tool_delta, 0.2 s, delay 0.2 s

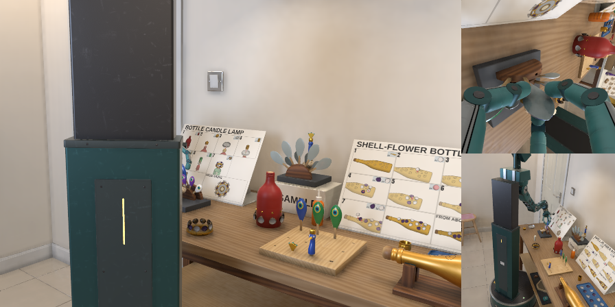R -172 306 1503, 57 63 -52, 10 -69 -72, 23, tips 0 -19 151, 16 9 151, -19 11 152. Base. Camera 424, 0 16 99, 100 -2 0

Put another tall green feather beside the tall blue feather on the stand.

R501502494500500500509t500495500i506503500m498501500 B500500500
